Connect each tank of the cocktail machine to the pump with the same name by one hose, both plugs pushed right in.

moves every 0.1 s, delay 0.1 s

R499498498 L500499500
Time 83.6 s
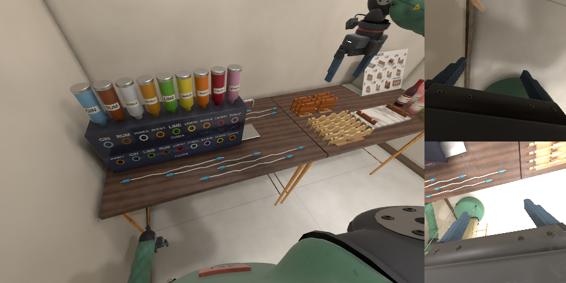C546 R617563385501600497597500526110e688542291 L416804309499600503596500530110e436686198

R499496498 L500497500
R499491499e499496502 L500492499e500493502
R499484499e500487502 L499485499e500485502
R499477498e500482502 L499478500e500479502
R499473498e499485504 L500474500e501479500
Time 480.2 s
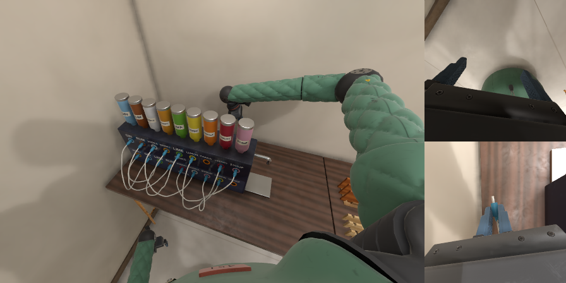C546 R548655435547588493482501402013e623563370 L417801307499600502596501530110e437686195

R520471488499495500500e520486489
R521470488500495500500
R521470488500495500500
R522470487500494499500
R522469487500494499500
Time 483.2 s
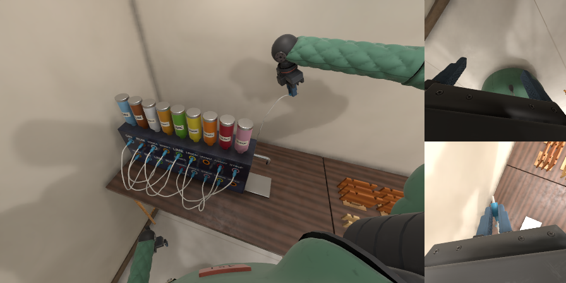C546 R589594414546588512524500403013e667542331 L416801308499600502596501530110e437686196

hold
hold
hold
hold
hold
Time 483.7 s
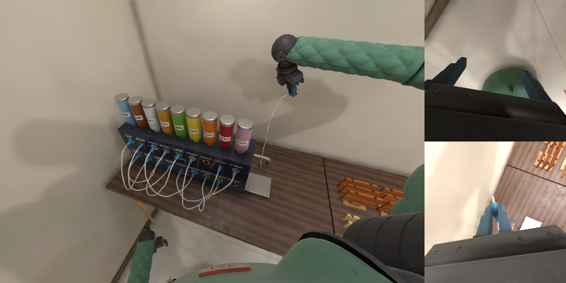C546 R589594414546588512524500403013e667542332 L416801308499600502596501530110e437686196

hold
hold
hold
hold
hold
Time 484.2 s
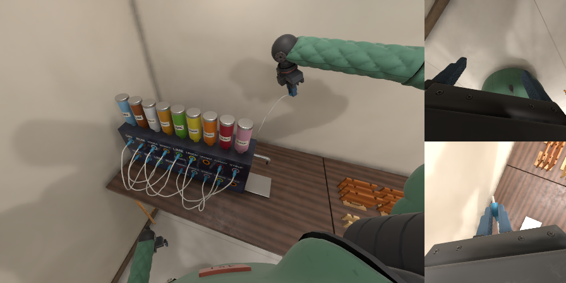C546 R589594414546588512524500403013e667542332 L416801308499600502596501530110e437686196

hold
hold
hold
hold
hold
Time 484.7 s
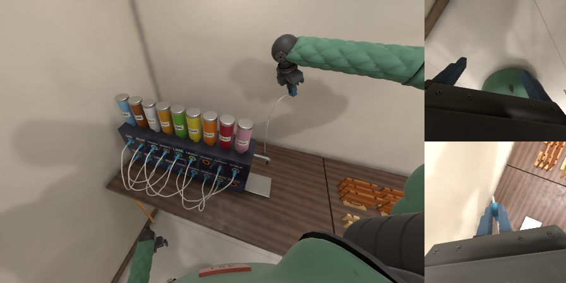C546 R589594414546588512524500403013e667542332 L416801308499600502596501530110e437686196

hold
hold
hold
hold
hold
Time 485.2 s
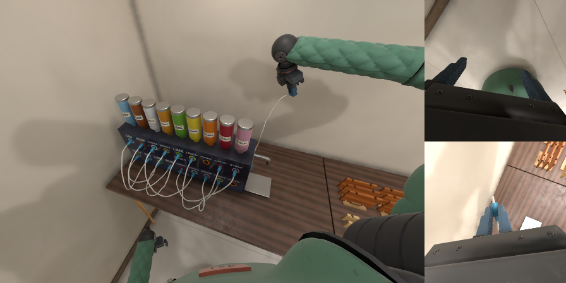C546 R589594414546588512524500403013e667542332 L416801308499600502596501530110e437686196

hold
hold
hold
hold
hold
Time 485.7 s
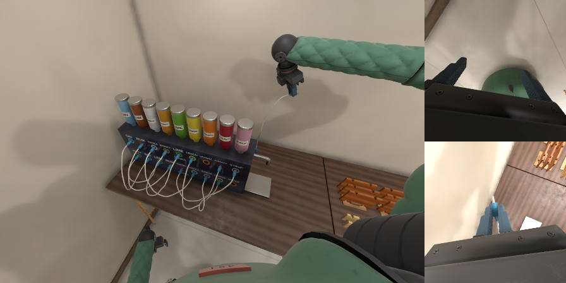C546 R589594414546588512524500403013e667542332 L416801308499600502596501530110e437686196

B499503494
B497508483
B496514469
B494519457
B492524447
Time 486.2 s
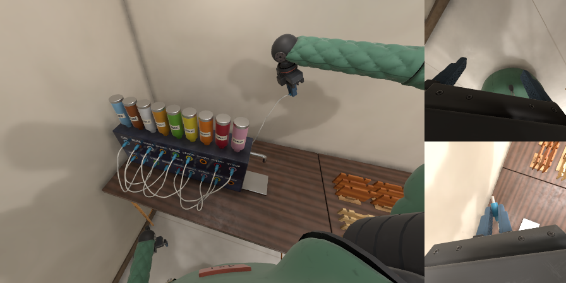C546 R589595413546588511524500403013e667542331 L416801307499600502596501530110e436686195

B491529437
B491533429
B490535424
B490536423
B490536423
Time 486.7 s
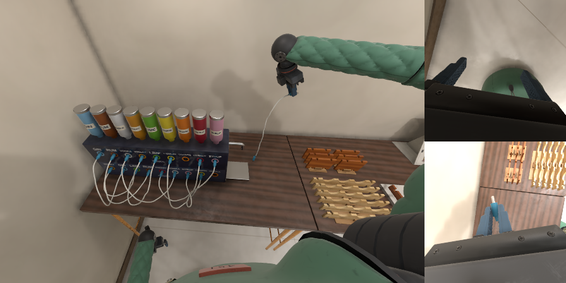C546 R589594414546588512524500403013e667542332 L416801308499600502596501530110e436686196

B490534425
B491531431
B492528440
B493523451
B494518461
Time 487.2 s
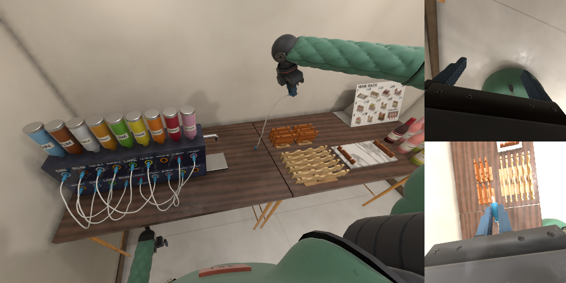C546 R589594414546588512524500403013e667542332 L416801309499600502596501530110e437686197

B497511475
hold
hold
hold
hold
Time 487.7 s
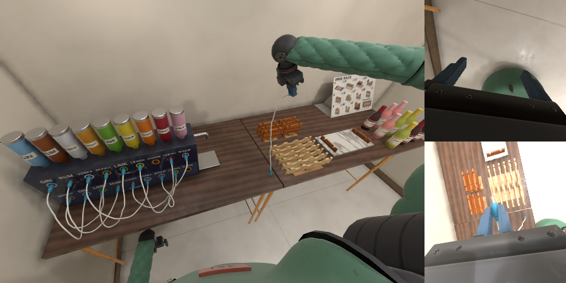C546 R590594414546588512524500403013e667542332 L417801308499600502596501530110e437686197

hold
hold
hold
L500499500
hold
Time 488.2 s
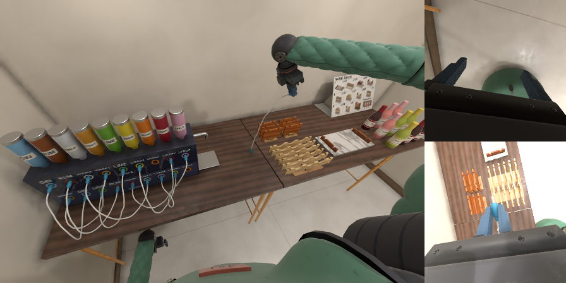C546 R589594414546588512524500403013e667542332 L416801308499600502596500530110e437686196

R500499499
hold
hold
hold
hold
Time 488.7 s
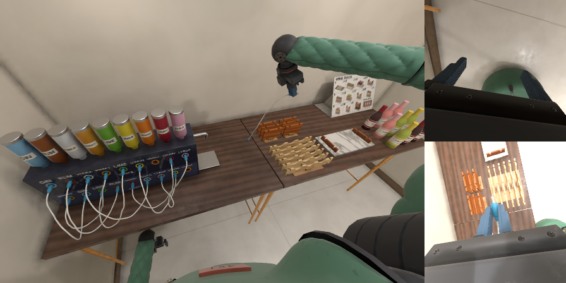C546 R590594414546588512524500403013e667542331 L416801308499600502596501530110e437686196

hold
hold
hold
hold
hold
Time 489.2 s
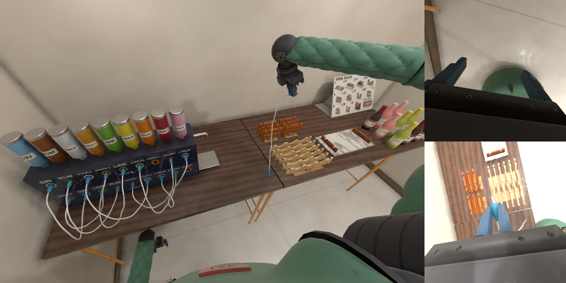C546 R590594414546588512524500403013e667542331 L416801308499600502596501530110e437686196

hold
hold
hold
hold
hold
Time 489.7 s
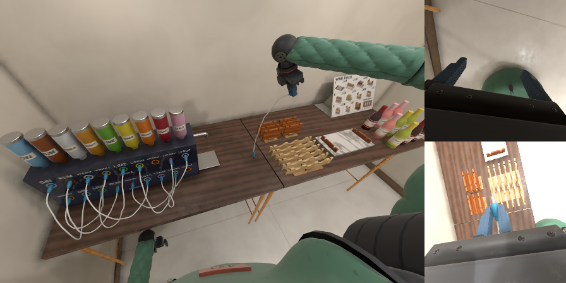C546 R590594414546588512524500403013e667542331 L416801308499600502596501530110e437686196

hold
hold
hold
hold
hold
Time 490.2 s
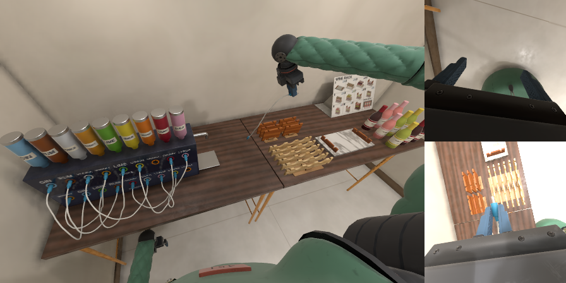C546 R590594414546588512524500403013e667542331 L416801308499600502596501530110e437686196

hold
hold
hold
hold
hold
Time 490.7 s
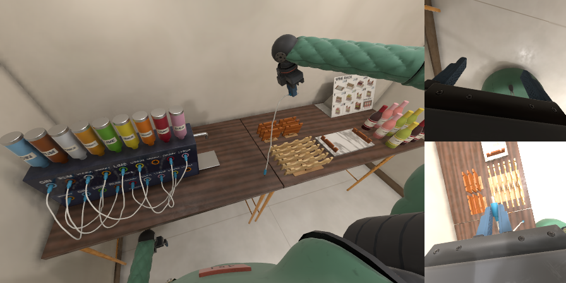C546 R590594414546588512524500403013e667542331 L416801308499600502596501530110e437686196

hold
hold
hold
hold
hold
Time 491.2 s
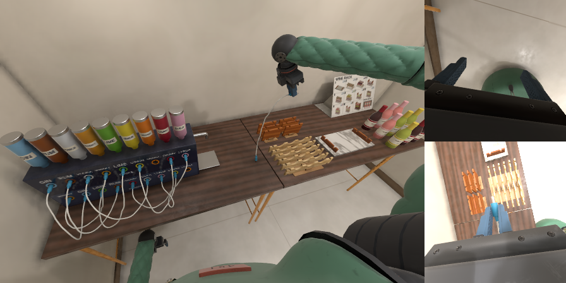C546 R590594414546588512524500403013e667542331 L416801308499600502596501530110e437686196

hold
hold
hold
hold
hold
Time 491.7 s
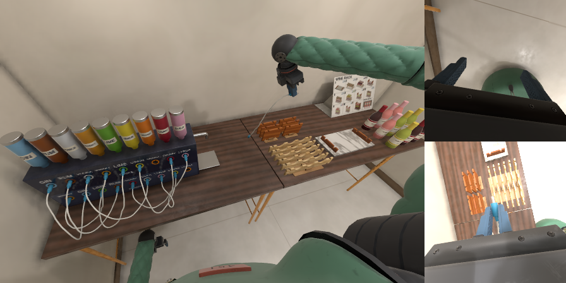C546 R590594414546588512524500403013e667542331 L416801308499600502596501530110e437686196

R497498504500496500500
R495498510500491500500
R493499514500487500500
R492499516501484500500
R490499516501483500500
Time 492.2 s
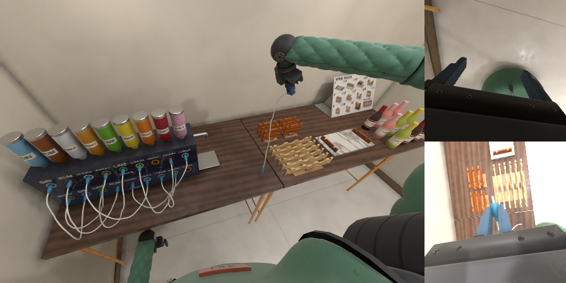C546 R588595417545588516535500406013e666542333 L416801308499600502596501530110e437686196

R490499515501483500500
R489498515501483500500
R488498514500483501500
R487498514500483501500e497498504
R488498512501483500500
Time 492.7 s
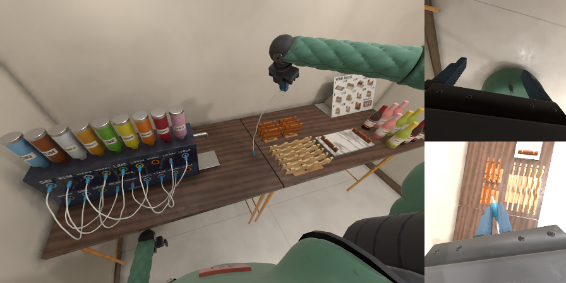C546 R583595425537588530563500422013e666542334 L416801308499600502596501530110e437686196

R487498511501483500500
R487498510500483500500
R487498509500483500500
R487499508501483501500
R487499507501483501500e498499501
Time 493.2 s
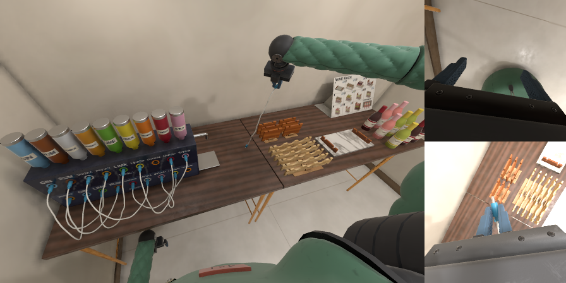C546 R578596431526588540584500445013e665543334 L416802308499600502596501530110e437686196

R486499506500483500500
R484498505500483500500
R484498505500483500500
R483499504500483500500
R482499503500483500500
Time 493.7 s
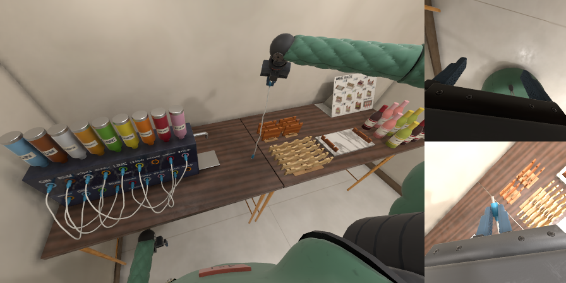C546 R572595435512588547597501474013e665542334 L416801308499600502596501530110e437686196

R482498502500483500500
R481497502500483501500e497498504
R481497501500483501500
R480498500501483500500
R480500499501483500500
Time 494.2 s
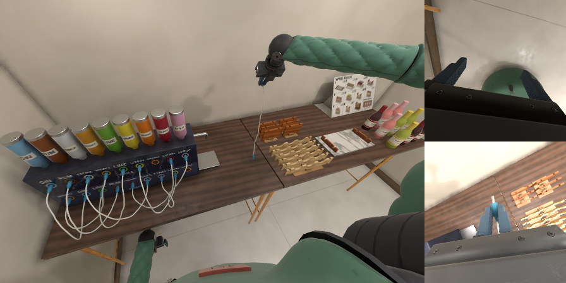C546 R563595437496588548600501506013e665542335 L416801308499600502596501530110e437686196

R480499498500483500500
R481499496500483500500
R482498495500483500500
R483498494500483500500
R484498493500483500500e496497504
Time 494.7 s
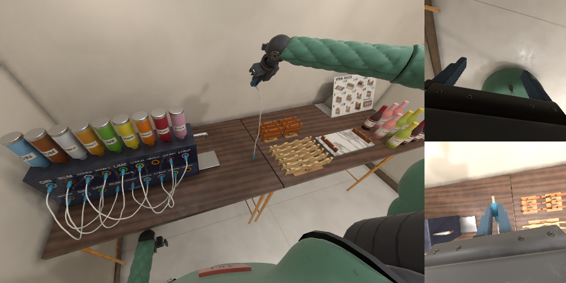C546 R555596436482588544593501537013e663543337 L416801308499600502596501530110e437686196

R485498491500483500500
R486497490500483501500
R488498488500484501500
R489499487500483500500
R489499486500483500500
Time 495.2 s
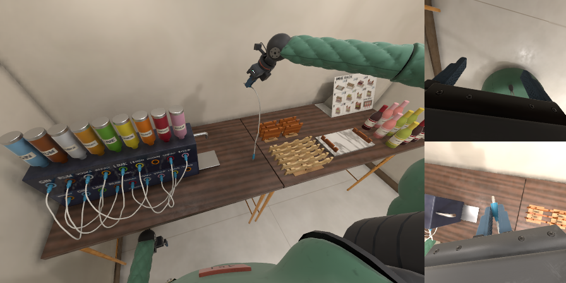C546 R548595432468588537577501564013e663542337 L417801308499600502596501530110e437686196

R488499485500483500500
R488499484500483500500
R488499483500483500500
R488500482500483500500e497501504
R487501482500483500500
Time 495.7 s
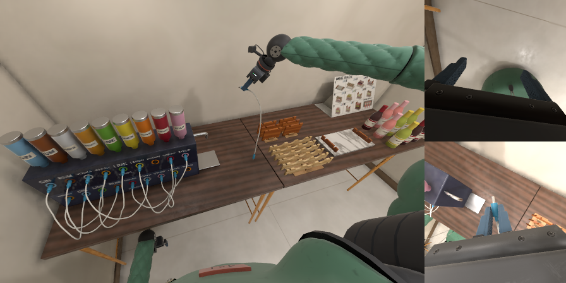C546 R544596426459588525553501585013e663544337 L416801308499600502596501530110e437686196

R486500482500483500500
R485501481500483500500
R485501481500484500500
R483503482499486500500
R480509482500488500500e489501512
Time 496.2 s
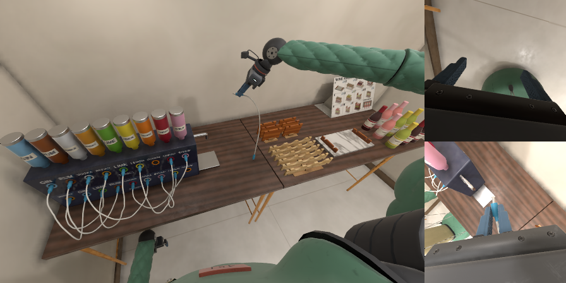C546 R537598418453588511525501597013e662546339 L416802308499600502596501530110e437686196

R476517481500490500500
R474525480500491500500
R474529481500492500500
R478526484500494500500
R485518489500496500500e489504511
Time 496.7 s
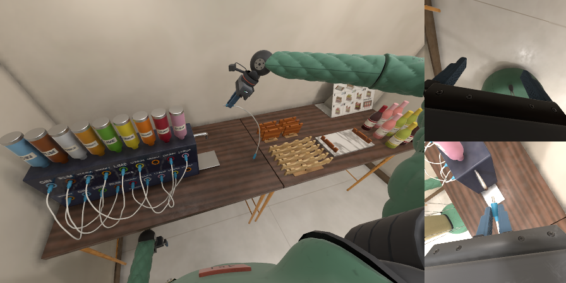C546 R525609410452588502506501600013e656548345 L417801308499600502596501530110e437686196

R493508494
R498501496500499500500
R500498498
hold
hold
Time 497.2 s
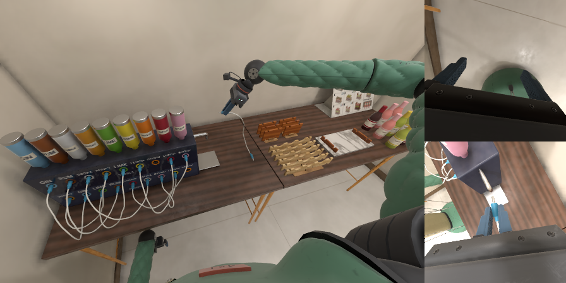C546 R522614407452588500502501600013e654549347 L417802308499600502596501530110e437686196

hold
hold
hold
R499498498
hold
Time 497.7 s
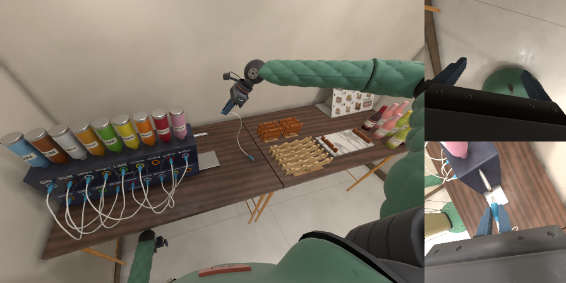C546 R522614407452588500502501600013e654549347 L417802308499600502596501530110e437686196

R498500496
R494503492
R491507487
R488511482
R486513480
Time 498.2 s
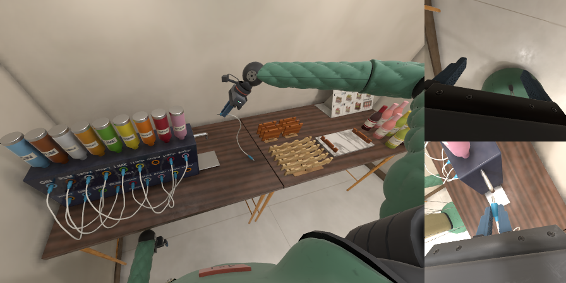C546 R520616405452588500502501600013e654550348 L417802308499600502596501530110e437686196

R486513480
R486512480
R487513480
R488514479e493503507
R489514480
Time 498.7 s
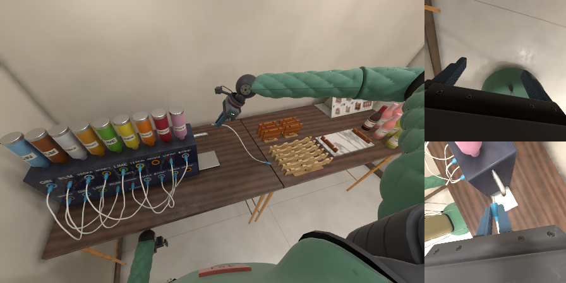C546 R513624395452588500502501600013e651552350 L417802308499600502596501530110e437686196

R489514480
R490516479499502500500
R490515479497504500500
R490516478495505500500
R491515478495506501500
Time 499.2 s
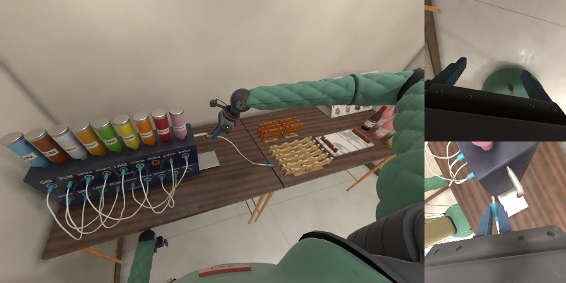C546 R507633384452588499505503600013e649555353 L417802308499600502596501530110e437686196

R492514479495506501500e495508504
R493516477494506501500
R493517478494507501500
R493517480495507500500
R493518482495506500500e492509506
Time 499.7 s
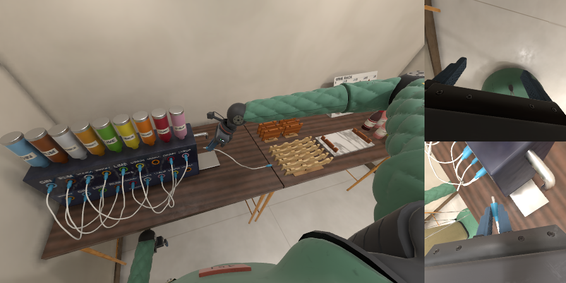C546 R503642373450586496516514598013e646560354 L417801308499600502596501530110e437686196

R492518484494506501500
R492518486494507502500
R492519487493509502500
R493520488493510503500
R493520488493510503500
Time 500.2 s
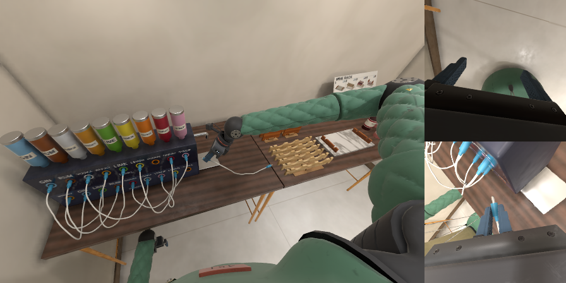C546 R499652365447585493528525593013e644566356 L417801308499600502596501530110e437686196

R494519489493510504500
R494519490492510504500e497516499
R494519491492510504500
R493520492492511503500
R493519493492511503500
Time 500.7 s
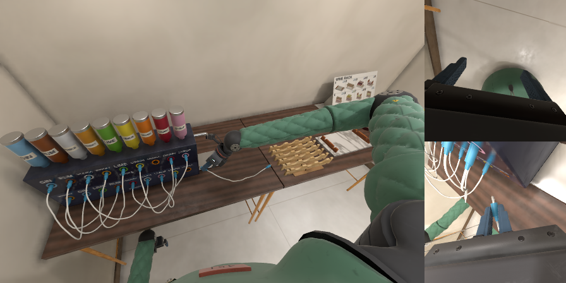C546 R496663360440580492542540581013e643575355 L417801308499600502596501530110e437686196

R492515495493511504500
R492512497494511504500
R492512497495511504500
R492511498496512505500
R492512498496512505500
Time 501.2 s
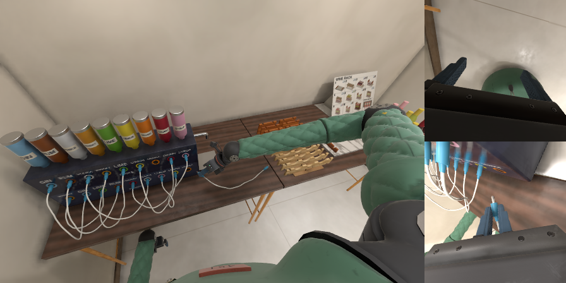C546 R491672357434575495554553565013e642586353 L417801308499600502596501530110e437686196

R491511498496512505500
R490510499496512505500
R490509499497512504500
R490507499497512504500e499530486
R490505499496512505500
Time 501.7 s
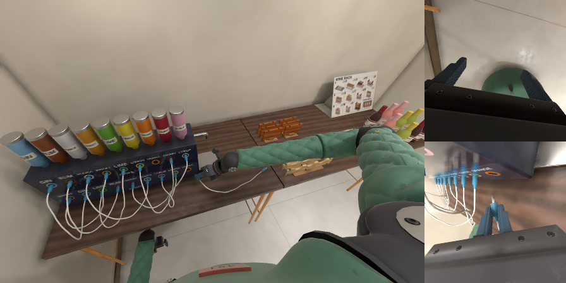C546 R486679357427569505562562548013e642602346 L417801308499600502596501530110e437686196

R489504499497513504500
R488504500499513502500
R487503503500514501500
R486502506500514501500
R486502507500513500500e484529490
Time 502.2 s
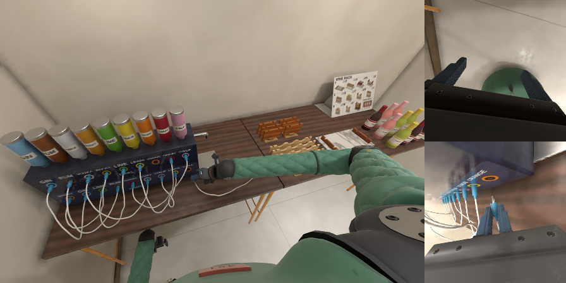C546 R480681358427565519567568530013e640619337 L417801308499600502596501530110e437686196

R489500506501510500500
R492499503501506500500
R497499501
R499499499500501500500
hold
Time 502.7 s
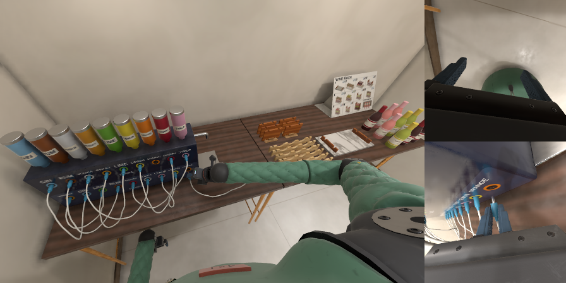C546 R475682360430565530571568519013e636629333 L417801308499600502596500530110e438686196

hold
hold
R499499500500500499500
R499500502
R498500504
R498499504
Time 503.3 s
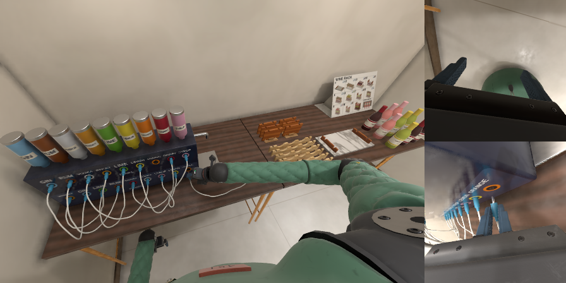C546 R474683361431565530571567519013e635630333 L417801308499600502596501530110e437686196

R498499504
R498499503
R498499503
R499499503
R499498503
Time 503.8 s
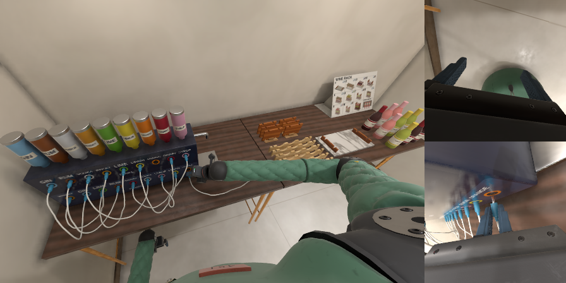C546 R474683364431565530572567519013e634629334 L417801308499600502596501530110e437686196

R498498503
R498499503
R498499503
R497499505
R497499505
